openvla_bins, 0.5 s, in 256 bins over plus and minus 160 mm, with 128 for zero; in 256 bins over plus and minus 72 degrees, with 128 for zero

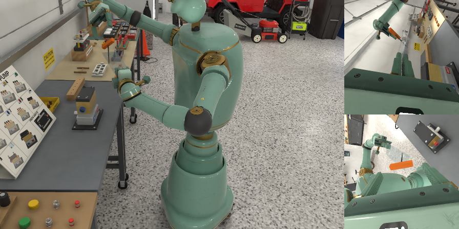R -327 -395 1379, 27 92 -30, -71 39 58, 101. L -229 -182 1227, -40 -56 73, -9 81 57, 5. Base. Camera 1567, 4 -87 -49

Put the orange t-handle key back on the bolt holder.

128 128 128 128 128 128 235 128 128 128 128 128 128 0 146 126 128
